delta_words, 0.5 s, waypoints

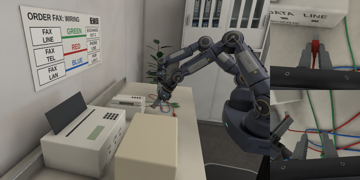R 166 411 1110, -17 70 -69, 18 71 68, 28. L 122 444 949, -49 87 9, 17 0 98, 13. Base. Camera 492, 1 34 94, 100 -2 0

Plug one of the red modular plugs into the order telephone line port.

R right 0 L left 19 down 1 tipaway 0 close 13 B500500500
